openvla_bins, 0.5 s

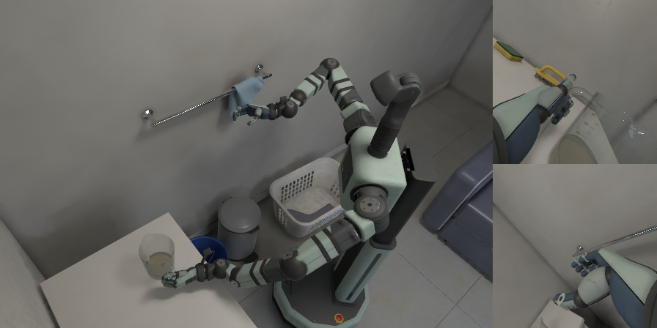R -14 -170 1422, -60 58 -55, -80 -49 35, 55, tips 13 6 104, 18 73 105, 4 74 105, -10 74 102. L -288 363 1302, -91 -36 21, 41 -66 63, 0, tips 54 -81 67, 19 -44 65, 4 -42 65, -10 -42 66. Camera 2191, 8 -66 -75

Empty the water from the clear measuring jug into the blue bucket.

128 128 128 128 128 128 174 128 128 128 128 128 128 128 128 128 128 128 128 129 120 119 128 128 128 0 128 128 128 128 129 127 128 129 127 128 129 126
